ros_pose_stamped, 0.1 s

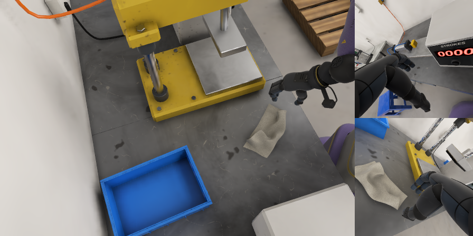R 102 -417 80, 0 -1 -100, 9 -100 1, 49, tips 17 8 106, 26 73 106, 7 73 106. L 353 -42 226, -8 0 -100, -100 0 8, 83, tips 17 11 104, 26 -92 107, 7 -92 107. Camera 618 -421 868, -35 -30 -89, -48 87 -11
right_pose: {position: {x: 0.1019, y: -0.4172, z: 0.0805}, orientation: {x: 0.999, y: 0.047, z: 0.000, w: 0.003}}
right_gripper: {position: 0.0493}
right_thumb: {thumb_x: 0.0168, thumb_y: 0.0079, thumb_z: 0.1056}
right_index: {index_x: 0.0263, index_y: 0.0728, index_z: 0.1062}
right_middle: {middle_x: 0.0072, middle_y: 0.0728, middle_z: 0.1062}
left_pose: {position: {x: 0.3529, y: -0.0416, z: 0.2259}, orientation: {x: 0.707, y: -0.706, z: -0.026, w: 0.028}}
left_gripper: {position: 0.0826}
left_thumb: {thumb_x: 0.0168, thumb_y: 0.0108, thumb_z: 0.1042}
left_index: {index_x: 0.0263, index_y: -0.0918, index_z: 0.1065}
left_middle: {middle_x: 0.0072, middle_y: -0.0918, middle_z: 0.1065}

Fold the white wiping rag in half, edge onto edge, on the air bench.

right_pose: {position: {x: 0.1034, y: -0.4186, z: 0.0793}, orientation: {x: 0.999, y: 0.047, z: -0.001, w: 0.002}}
right_gripper: {position: 0.0404}
right_thumb: {thumb_x: 0.0168, thumb_y: 0.0149, thumb_z: 0.1056}
right_index: {index_x: 0.0263, index_y: 0.0668, index_z: 0.1062}
right_middle: {middle_x: 0.0072, middle_y: 0.0668, middle_z: 0.1062}
left_pose: {position: {x: 0.3530, y: -0.0416, z: 0.2259}, orientation: {x: 0.707, y: -0.707, z: -0.026, w: 0.028}}
